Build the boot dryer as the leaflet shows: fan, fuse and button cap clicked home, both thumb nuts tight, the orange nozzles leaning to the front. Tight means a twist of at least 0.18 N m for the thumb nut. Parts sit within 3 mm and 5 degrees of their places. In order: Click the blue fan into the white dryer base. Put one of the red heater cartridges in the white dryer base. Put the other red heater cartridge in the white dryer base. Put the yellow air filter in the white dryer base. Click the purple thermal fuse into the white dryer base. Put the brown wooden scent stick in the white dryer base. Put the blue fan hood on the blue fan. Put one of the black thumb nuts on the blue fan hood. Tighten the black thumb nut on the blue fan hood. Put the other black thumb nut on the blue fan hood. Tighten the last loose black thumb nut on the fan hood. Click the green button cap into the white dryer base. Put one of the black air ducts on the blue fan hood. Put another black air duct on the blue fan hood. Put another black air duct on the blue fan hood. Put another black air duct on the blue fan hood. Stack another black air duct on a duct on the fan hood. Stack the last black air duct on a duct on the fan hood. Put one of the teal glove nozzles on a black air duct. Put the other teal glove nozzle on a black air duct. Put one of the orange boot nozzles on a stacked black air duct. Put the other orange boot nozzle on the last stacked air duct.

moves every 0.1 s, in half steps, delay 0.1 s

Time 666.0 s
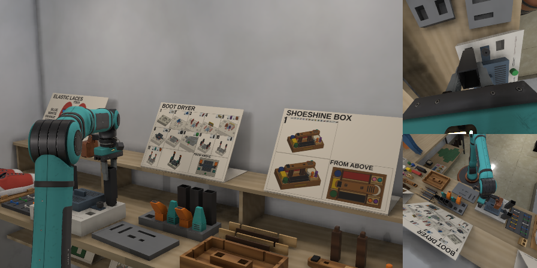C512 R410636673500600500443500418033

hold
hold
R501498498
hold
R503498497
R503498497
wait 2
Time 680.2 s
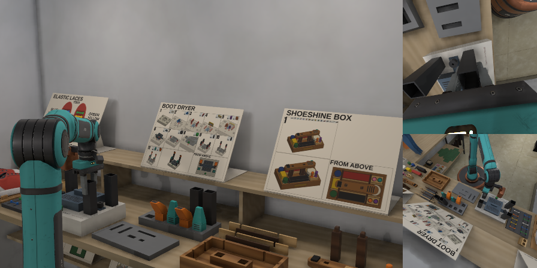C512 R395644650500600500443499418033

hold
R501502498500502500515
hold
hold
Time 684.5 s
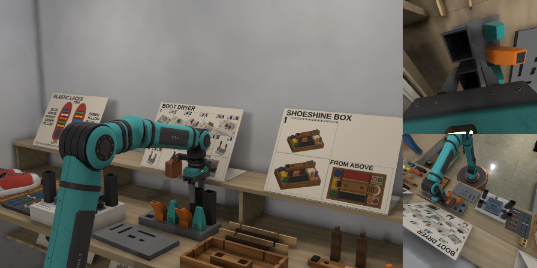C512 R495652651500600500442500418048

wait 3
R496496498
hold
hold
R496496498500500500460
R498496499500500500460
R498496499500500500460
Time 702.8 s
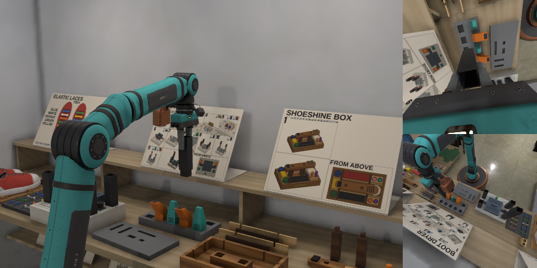C512 R479600652500600500442500418033

R375498537
R375496537
R375496537
R373496536
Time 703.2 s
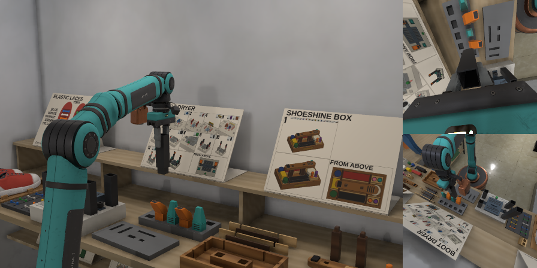C512 R457600659500600500442500418033

R373496536
R373496536500498500500
R376498535
R376498535
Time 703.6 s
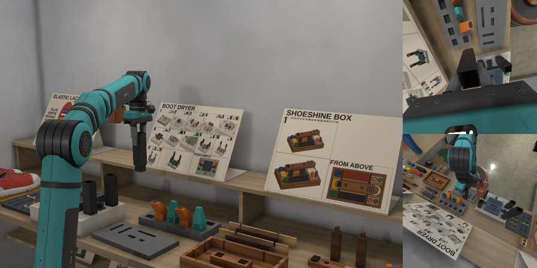C512 R435600665500600500443500418033

R381500533
R398504530
R418510524
R449516514
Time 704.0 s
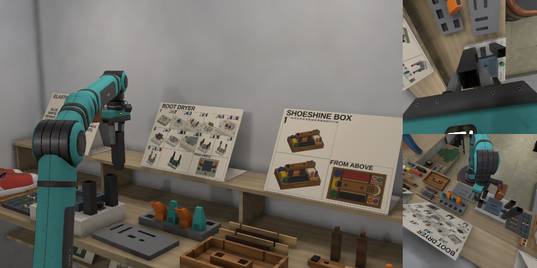C512 R415601671501600499443500418033

R475518506
R494514499
hold
hold
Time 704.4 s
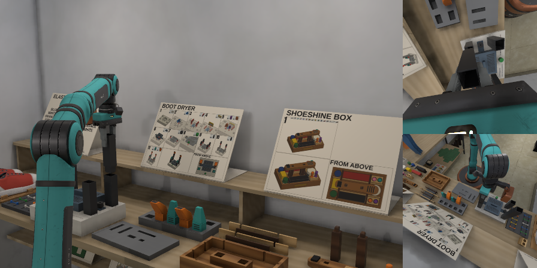C512 R410604673500600500443500418033

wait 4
R503496497
hold
hold
R502498496
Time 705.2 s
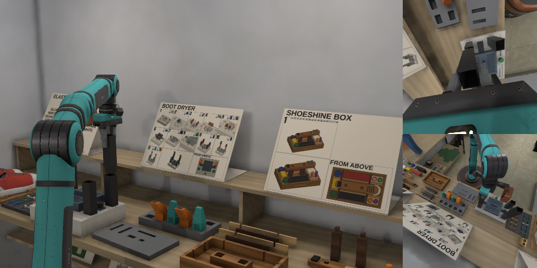C512 R410604673500600500443500418033

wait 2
R500500496
R500504496
R500508496
R500508496
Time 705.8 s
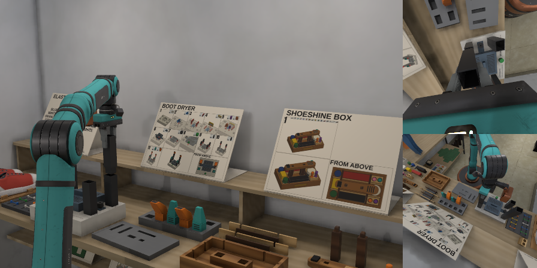C512 R410605672500600500443500418033

R500510496500502500500
R500510496
R501510498
R501508498
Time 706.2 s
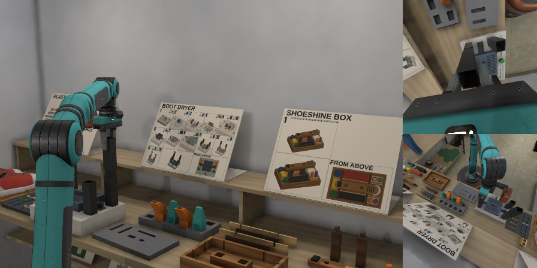C512 R410607672500600500442500418033

R501504498
hold
hold
hold
R502502496
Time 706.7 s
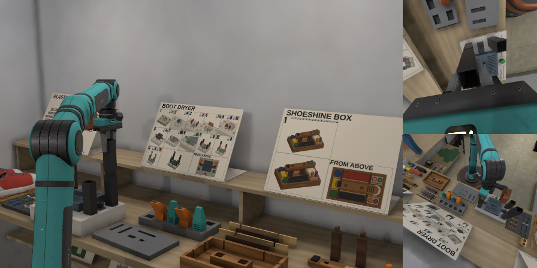C512 R410608672500600500442500418033

R502506496
R501508498
R501510498
R501510498
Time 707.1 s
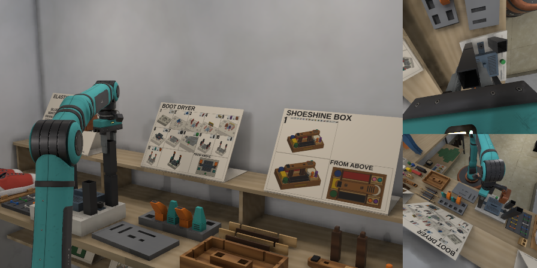C512 R410610672500600500442500418033

R501512498
R502510496
R502508496
hold
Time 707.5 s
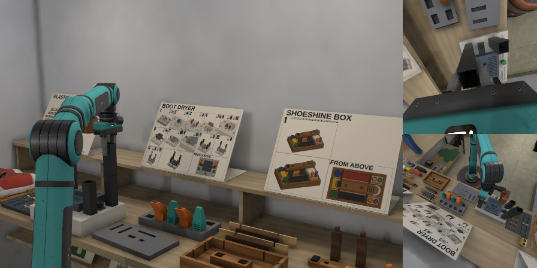C512 R410612672500600500442500418033

hold
R501502498
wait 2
R501502498498500499515
hold
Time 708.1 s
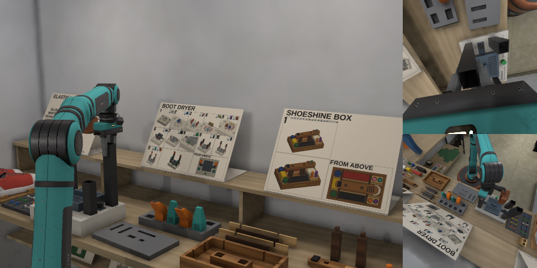C512 R410612672500600500442500418033

hold
hold
hold
hold
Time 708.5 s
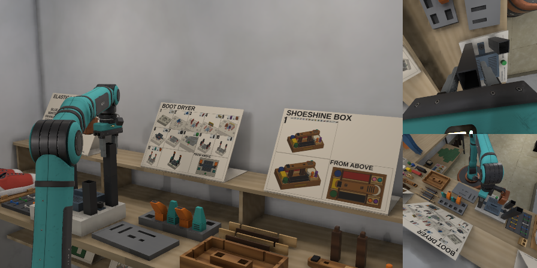C512 R410613672500600499442499418048

R501488498
R501476498
R502456496
R506438496
R526428488
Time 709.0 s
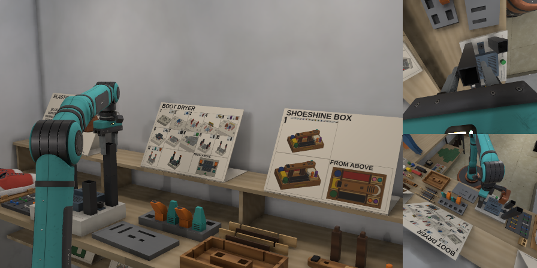C512 R410608672500600499442499418048

R550430477
R579450462
R601474452
R616490445
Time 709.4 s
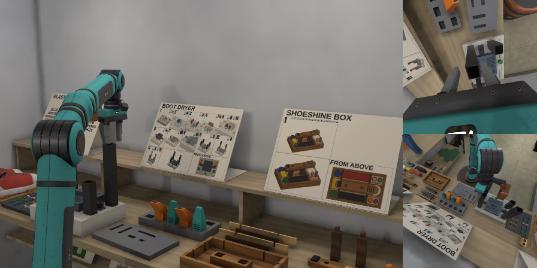C512 R420598668500600499442499418048

R622498446501498498500
R622500446
R619502447
R618514449
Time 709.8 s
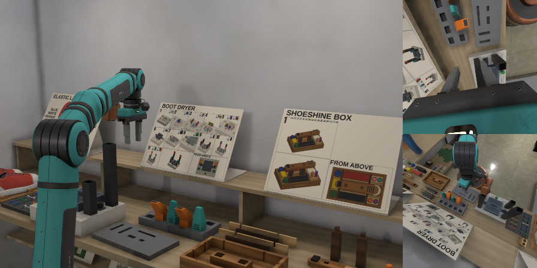C512 R441598659500600500443500418048

R615526452
R602540457
R587550461
R567554469
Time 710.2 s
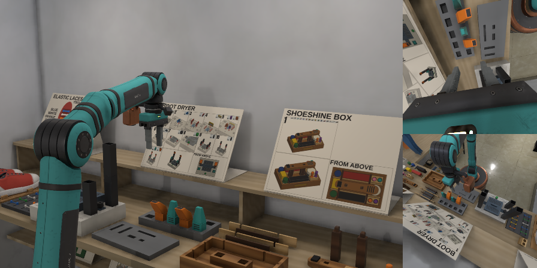C512 R462604650500600500443500418048

R551556475
R539558483
R529560485
R525562489
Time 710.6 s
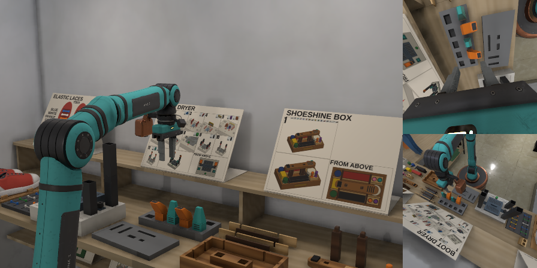C512 R470615647500600500443500418048

R518562491
R514564493
R510566493
R507568494
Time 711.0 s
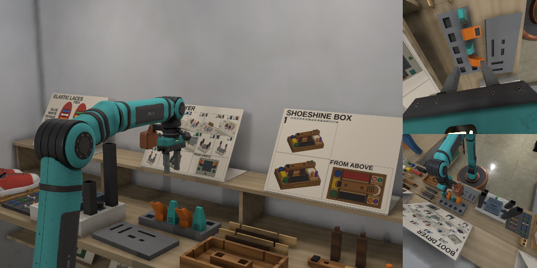C512 R473625646500600500443500418048

R503568495
R500566496
R499566497
R498568499
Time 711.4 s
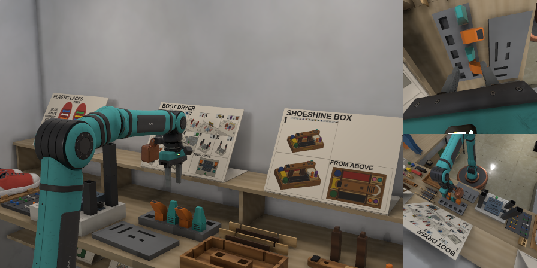C512 R474637645500600500443500418048

R498568499
R498568499
R497566497
R497566497
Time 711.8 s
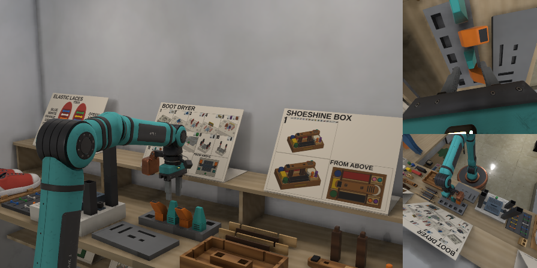C512 R474650645500600500443500418048

R499568497
R498568499
R500562500
R498548499
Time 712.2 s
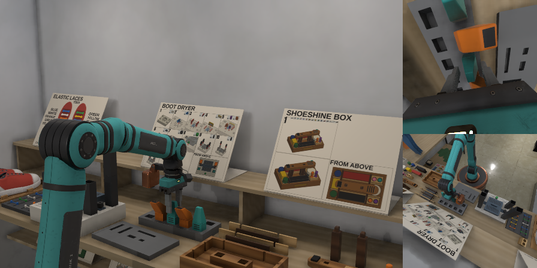C512 R474664645500600500443500418048

R498534499
hold
hold
R499498497
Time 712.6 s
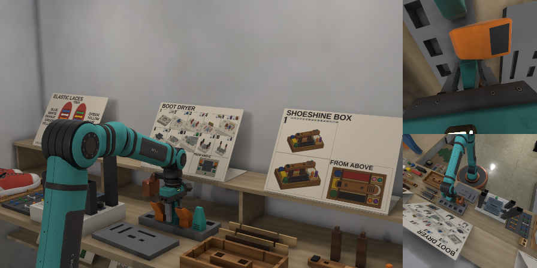C512 R474669645500600500443500418048

hold
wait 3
R497498501
hold
hold
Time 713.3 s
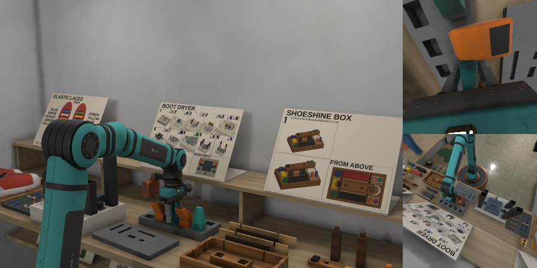C512 R473669646500600500443500418048

hold
R499496497500500500460
R499496497500500500460
R498498499500500500464
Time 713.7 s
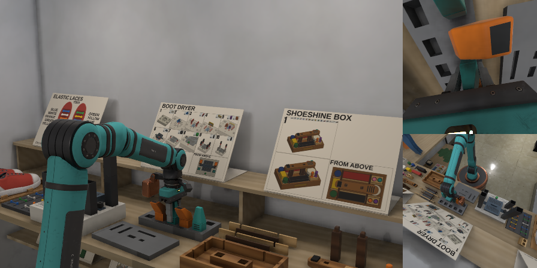C512 R473669645500600500443500418033

R498498499
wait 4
R499490497
R499480497
R498470499
R498464499
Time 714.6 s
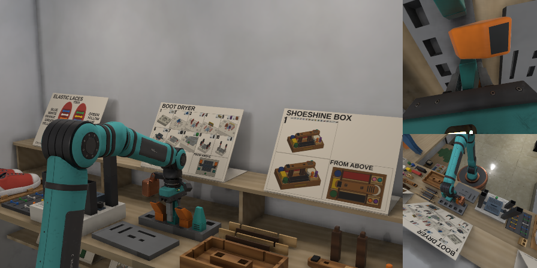C512 R473666645500600500443500418033

R498458499
R499450497
R499436497
R499422497
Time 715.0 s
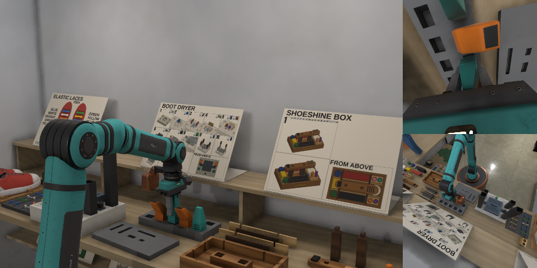C512 R473658645500600500443500418033

R499402497
R498386499
R495376497
R487376494
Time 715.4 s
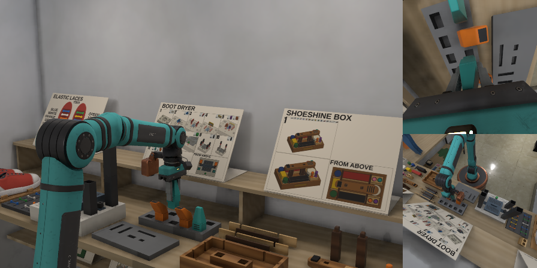C512 R473642645500600500443500418033

R469384486
R447398477
R419424465
R398450457
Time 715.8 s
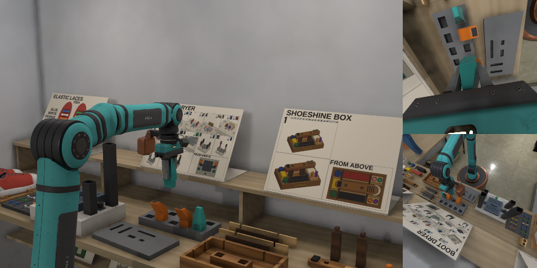C512 R467623643501600500443500418033

R388472451
R382488450501502503500
R381496452
R379498457
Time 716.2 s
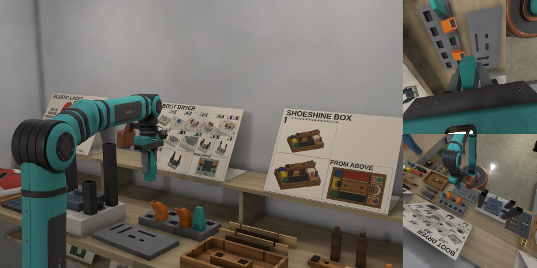C512 R448618635501600500443500418033

R378498472
R375500489
R377500514
R379500532
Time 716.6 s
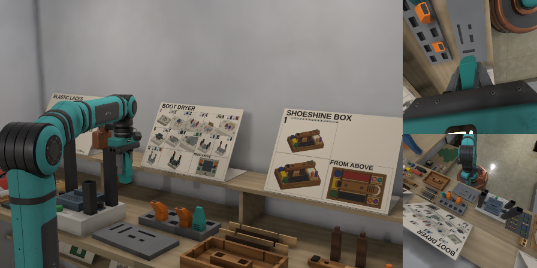C512 R427618631500600500442500418033

R385498553
R391498564
R397498571
R398500574
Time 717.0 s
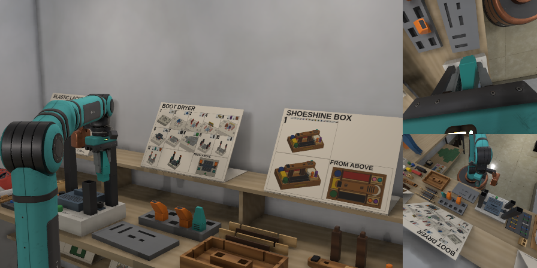C512 R404618641500600500442500418033

R398498574
R398498574
R398498574
R397500576
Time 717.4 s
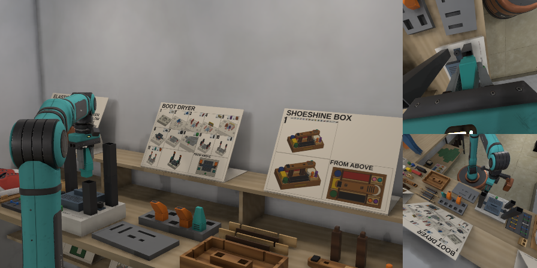C512 R389618653500600500442500418033

R397500576
R399498575
R400498573
R401498571
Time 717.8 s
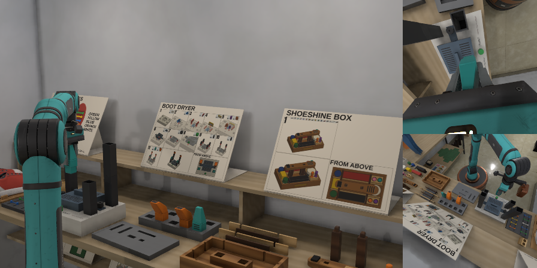C512 R370618666500600500442500418033

R402500569
R406498565
R419502555
R438508544
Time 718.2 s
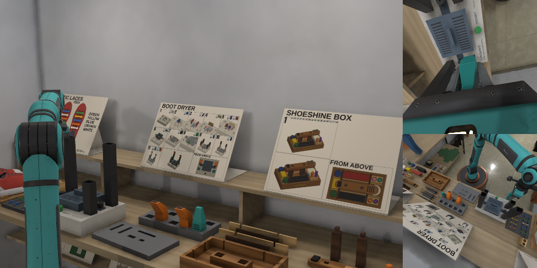C512 R353619679500600500442500418033

R461514526
R482514511
R495510502
hold
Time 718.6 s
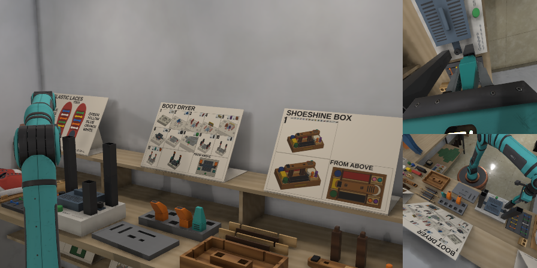C512 R346621684500600500442500418033

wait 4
R502496496
hold
R504496495
hold
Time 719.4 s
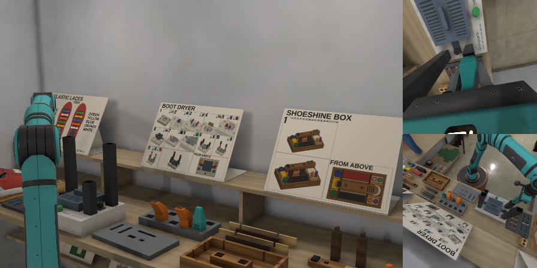C512 R346622684500600500442500418033

hold
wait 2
R500500496
R500502496
R500506496500498500500
